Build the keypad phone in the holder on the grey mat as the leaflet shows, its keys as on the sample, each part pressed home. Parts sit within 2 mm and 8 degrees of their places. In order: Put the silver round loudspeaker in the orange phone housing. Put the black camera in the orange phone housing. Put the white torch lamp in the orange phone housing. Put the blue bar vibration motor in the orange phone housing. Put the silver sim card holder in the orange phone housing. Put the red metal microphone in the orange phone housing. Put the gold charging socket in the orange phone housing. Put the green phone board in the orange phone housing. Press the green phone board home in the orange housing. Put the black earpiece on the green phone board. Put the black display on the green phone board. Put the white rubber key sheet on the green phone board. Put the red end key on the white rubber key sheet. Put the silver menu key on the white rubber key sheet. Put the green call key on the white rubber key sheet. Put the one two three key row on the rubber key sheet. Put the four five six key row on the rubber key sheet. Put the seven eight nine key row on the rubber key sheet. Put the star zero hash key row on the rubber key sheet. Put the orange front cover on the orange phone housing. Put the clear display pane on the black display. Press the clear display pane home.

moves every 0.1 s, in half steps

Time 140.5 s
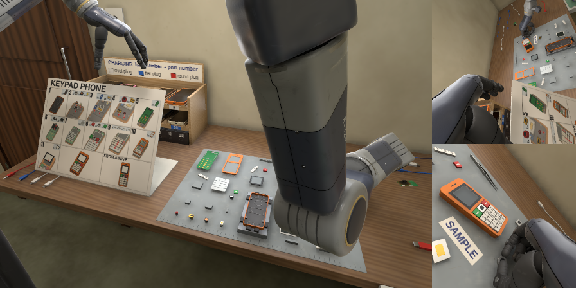C529 R582616385500600500495500600000t518535606i519556609m506543574r490540566l479539559e531555307 L434533418501600500401501486096t515512623i521394624m504394625r487393622l472396602e356523378

Rt500503500i500500499
Rt500503500
hold
Rt500502501
Rt500502501
Rt500502501
Rt500488502i499509500
Rt500486500i498511499
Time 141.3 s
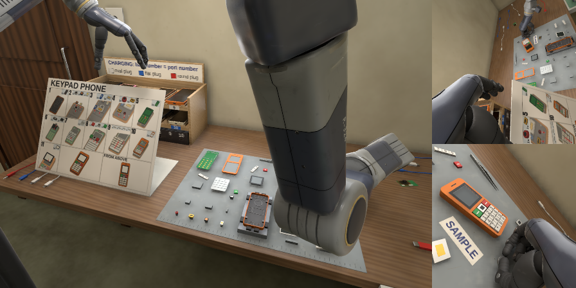C529 R582617385500600500495500600001t518537606i518561608m506543574r490540566l479539559e531555307 L434533418501600500401501486096t515512623i521394624m504394625r487393622l472396602e356523378

Rt500483501i499509499
Rt500487501i499502500
Rt500491501
Rt500499501
Rt500505500i500499500
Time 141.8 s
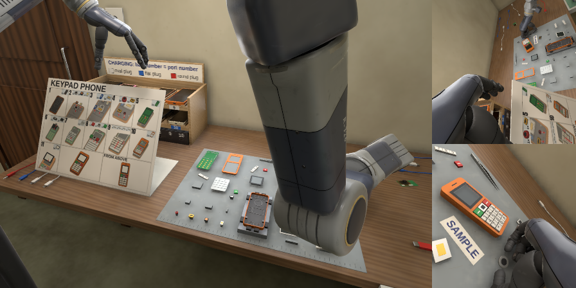C529 R582617385500600500495500600018t518522607i517566608m506543574r490540566l479539559e531555307 L434533418501600500401501486096t515512623i521394624m504394625r487393622l472396602e356523378

Rt500507500
hold
R499492499
R499478499
R499476499
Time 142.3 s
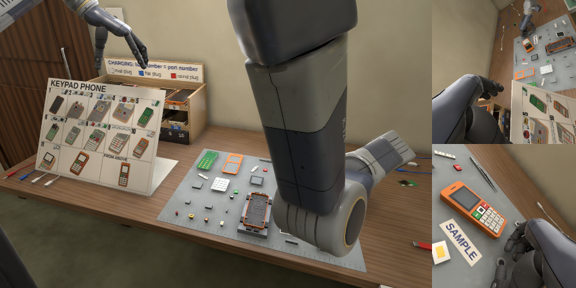C529 R581614385500600500495500600012t518528606i517566608m506543574r490540566l479539559e530555307 L434533418501600500401501486096t515512623i521394624m504394625r487393622l472396602e356523378

hold
hold
hold
R501494499
R501490499
R501492499
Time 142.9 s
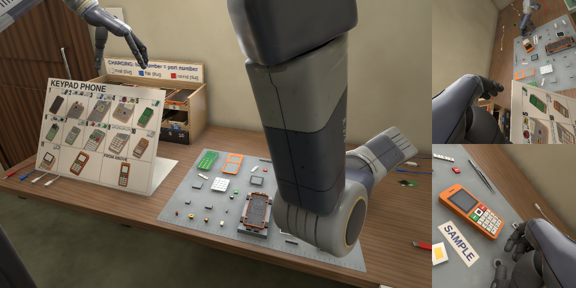C529 R582613385500600500495500600012t518528606i517566608m506543574r490540566l479539559e530555307 L434533418501600500401501486096t515512623i521394624m504394625r487393622l472396602e356523378

hold
hold
hold
R499512499
R499522499
R499518499
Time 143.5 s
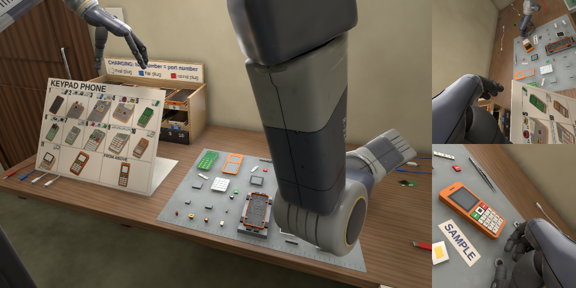C529 R582615386500600500495500600012t518528606i517566608m506543574r490540566l479539559e531555307 L434533418501600500401501486096t515512623i521394624m504394625r487393622l472396602e356523378

R501510499
hold
hold
R497500497
hold
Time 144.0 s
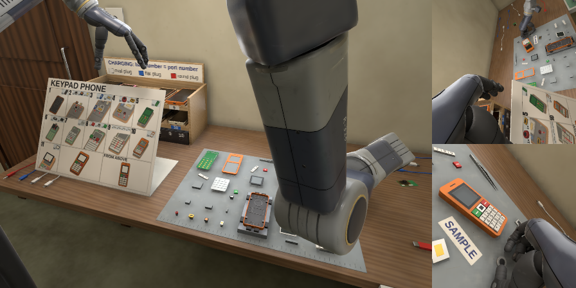C529 R582617386500600500495500600012t517528606i517566608m506543574r490540566l479539559e531555307 L434533418501600500401501486096t515512623i521394624m504394625r487393622l472396602e356523378

hold
hold
hold
hold
R499502499
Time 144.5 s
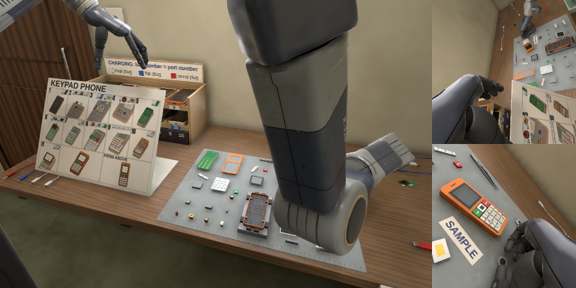C529 R582617385500600500495500600012t517528606i517566608m506543574r490540566l479539559e531555307 L434533418501600500401501486096t515512623i521394624m504394625r487393622l472396602e356523378

hold
hold
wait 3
Rt500502500i501495500
hold
Rt500502500i501495500
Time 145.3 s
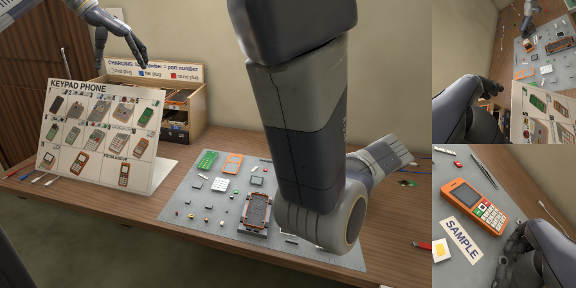C529 R582617385500600500495500600009t517529606i518563608m506543574r490540566l479539559e531555307 L434533418501600500401501486096t515512623i521394624m504394625r487393622l472396602e356523378

Rt500503500i500495500
Rt500503500i500495500
Rt500503500i500495500
Rt500500499i500498499
Rt501503498i501496497m500500498r500500498l500500498
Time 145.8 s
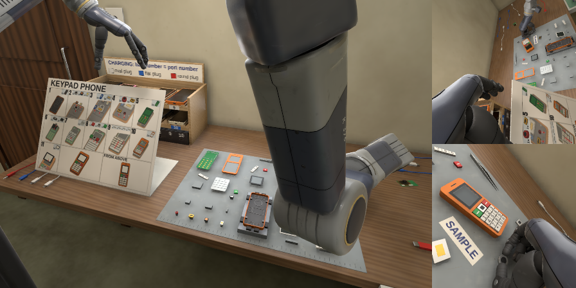C529 R582617386500600500495500600005t517531607i518559609m506543574r490540566l479539559e531555307 L434533418501600500401501486096t515512623i521394624m504394625r487393622l472396602e356523378

Rm500500497r500500497
Rt500505498i501495498m500500497l500500497
Rm500500497r500500497
Rm500500497r500500497l501501498
Rm500500497r500500497l501501498
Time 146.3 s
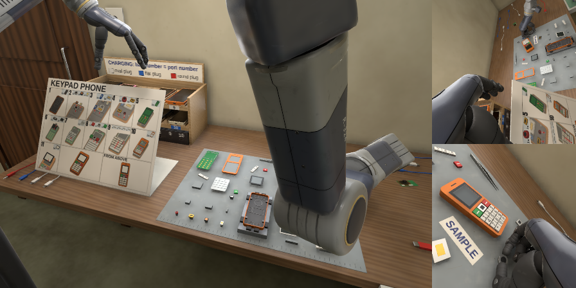C529 R582617385500600500495500600005t518532607i518559609m506543570r490540562l479540556e531555307 L434533418501600500401501486096t515512623i521394624m504394625r487393622l472396602e356523378

R500496497
R500488497m500500497r500500497l500500498
R495476497
R485462495
R465454488i501494497m500501498r500501499l500501499
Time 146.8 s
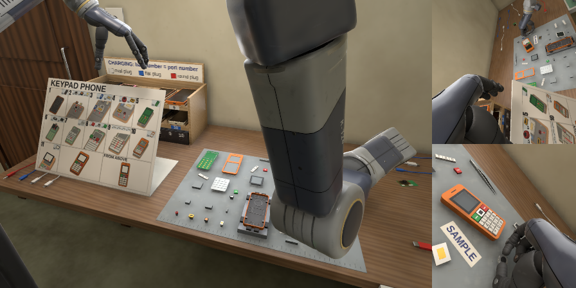C529 R580612385500600500495500600005t518532607i518559609m506543566r490540559l479540553e529555306 L434533418501600500401501486096t515512623i521394624m504394625r487393622l472396602e356523378

R439454479
R421460474
R412472476r499501499
R411484478
R411490478
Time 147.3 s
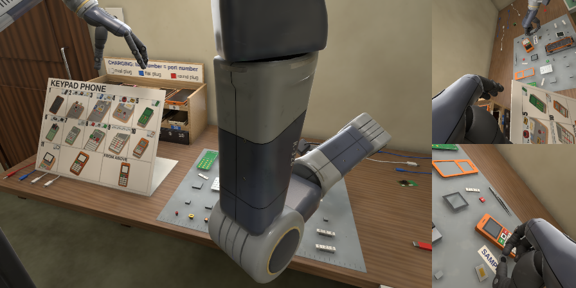C529 R559603379501600500495500600005t518532607i518559609m506544565r490541558l479541553e507559302 L434533417501600500401501486096t515512623i521394624m504394625r487393622l472396602e356523378

R411496478
R409502476
R407506476e396478494
R405512474e396468494
R421520477e415468492
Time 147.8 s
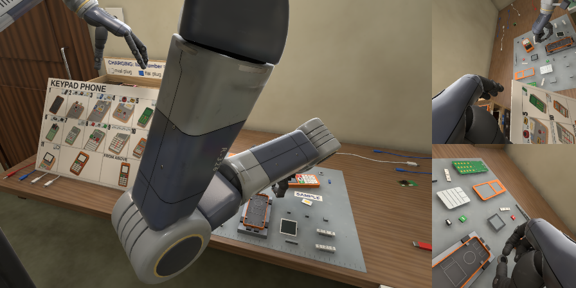C529 R534604373500600500495500600005t518532607i518559609m506544565r490541558l478541553e478554299 L434533418501600500401501486096t515512623i521394624m504394625r487393622l472396602e356523378

R446528481t500502498i501495497r500501500e447476491
R472528490m500500501r500500501e475486496
R490520495i501496498m500500502l500499501
R503510497m500500503r500500502l500499502
R503504497
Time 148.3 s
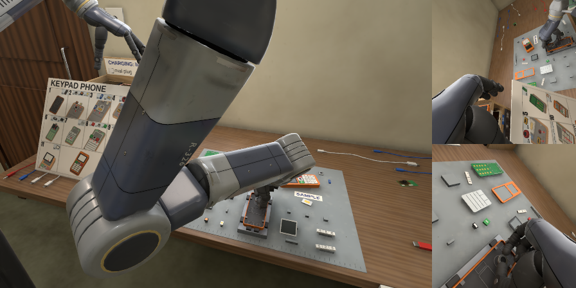C529 R526610371500600500495500600005t518532607i518559609m506544566r490541559l478540553e470550298 L434533418501600500401501486096t515512623i521394624m504394625r487393622l472396602e356523378

hold
hold
R501506499
R501512499
R501510499
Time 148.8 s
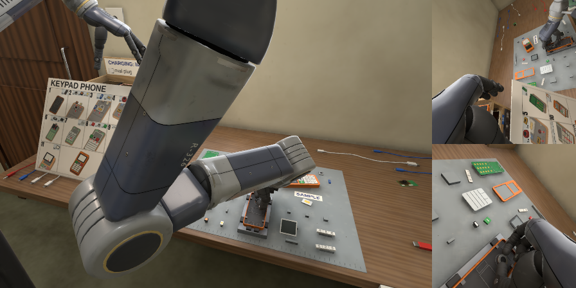C529 R526611371500600500495500600005t518532607i518559609m506544568r490542560l478540554e471551298 L434533418501600500401501486096t515512623i521394624m504394625r487393622l472396602e356523378

hold
hold
hold
Rt500501499i500498499
Rt500500501i500499500
Rt500498500i500502500
